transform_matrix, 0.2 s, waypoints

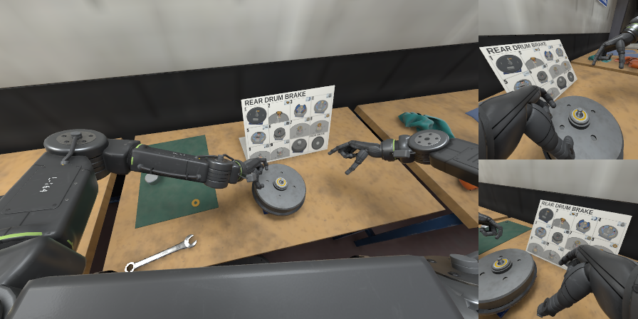R 420 -365 190, -17 53 -83, 95 31 0, 51, tips 13 -4 105, 13 82 105, 5 37 63, -8 34 55, -18 32 50. L 389 -108 160, -21 -58 -79, -92 38 -3, 36, tips 13 -5 97, 13 -70 94, 5 -36 62, -8 -34 56, -18 -32 50. Base. Head -3 54. Camera 126 -6 642, 58 -3 -81, -5 -100 0
right matrix: -0.260 0.951 -0.171 0.420 0.789 0.311 0.530 -0.365 0.557 0.003 -0.830 0.190; gripper: 0.051; thumb: 0.013 -0.004 0.105; index: 0.013 0.082 0.105; middle: 0.005 0.037 0.063; ring: -0.008 0.034 0.055; little: -0.018 0.032 0.050
left matrix: -0.320 -0.923 -0.212 0.389 -0.719 0.382 -0.580 -0.108 0.617 -0.033 -0.787 0.160; gripper: 0.036; thumb: 0.013 -0.005 0.097; index: 0.013 -0.070 0.094; middle: 0.005 -0.036 0.062; ring: -0.008 -0.034 0.056; little: -0.018 -0.032 0.050
base: 0.000 0.000 0.000
head: -0.051 0.950

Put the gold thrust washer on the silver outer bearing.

right matrix: -0.260 0.951 -0.171 0.420 0.790 0.311 0.529 -0.365 0.556 0.003 -0.831 0.190; gripper: 0.050; index: 0.013 0.082 0.106; middle: 0.005 0.037 0.062
left matrix: -0.455 -0.870 -0.192 0.384 -0.754 0.491 -0.436 -0.036 0.473 -0.054 -0.879 0.161; gripper: 0.030; thumb: 0.013 -0.009 0.091; index: 0.014 -0.066 0.092; middle: 0.005 -0.037 0.062
